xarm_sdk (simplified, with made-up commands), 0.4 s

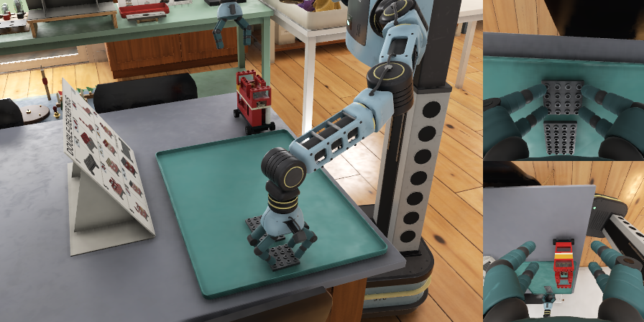R 467 -239 970, -7 34 -94, -98 -21 0, 79, tips 19 -48 131, 19 48 131, -19 48 131, -19 -48 131. L 438 630 781, 0 0 -100, 97 25 0, 43, tips 18 30 116, 19 -29 116, -19 -30 117, -19 29 117. Base. Camera 574 1417 1510, -6 -85 -52, -100 9 -3
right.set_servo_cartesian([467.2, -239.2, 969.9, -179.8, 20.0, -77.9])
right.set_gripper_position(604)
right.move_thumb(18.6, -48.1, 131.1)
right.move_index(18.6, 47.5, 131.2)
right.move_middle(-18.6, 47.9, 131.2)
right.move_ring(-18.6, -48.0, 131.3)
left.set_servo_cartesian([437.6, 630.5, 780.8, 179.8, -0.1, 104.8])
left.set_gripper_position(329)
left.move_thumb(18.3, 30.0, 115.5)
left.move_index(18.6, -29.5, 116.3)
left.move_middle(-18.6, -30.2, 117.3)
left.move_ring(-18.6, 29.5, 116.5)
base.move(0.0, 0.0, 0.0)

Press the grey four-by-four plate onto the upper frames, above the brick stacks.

right.set_servo_cartesian([467.1, -239.2, 970.0, -179.9, 20.0, -77.9])
right.set_gripper_position(608)
right.move_thumb(18.6, -48.6, 131.1)
right.move_index(18.6, 47.9, 131.1)
right.move_middle(-18.6, 47.8, 131.3)
right.move_ring(-18.6, -48.4, 131.3)
left.set_servo_cartesian([437.5, 631.1, 778.4, 179.7, -0.2, 104.8])
left.set_gripper_position(363)
left.move_thumb(18.3, 32.0, 115.9)
left.move_index(18.6, -32.5, 115.6)
left.move_middle(-18.6, -32.2, 115.3)
left.move_ring(-18.6, 31.6, 115.9)
base.move(-0.1, 0.1, 0.0)
